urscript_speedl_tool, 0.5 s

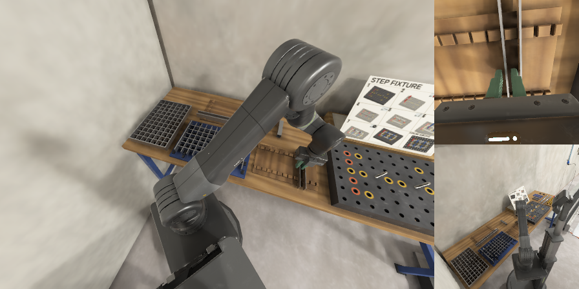R 405 637 328, 0 100 0, 95 0 -31, 15. Base. Head -32 54. Camera 659, 0 81 58, 100 0 0

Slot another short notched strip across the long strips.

speedl(in_tool([0.001, -0.002, 0.001, 0.00, 0.00, 0.00]), a=5)
rq_move(234)
set_base([0.000, 0.000, 0.000])
set_head([0.00, 0.00])
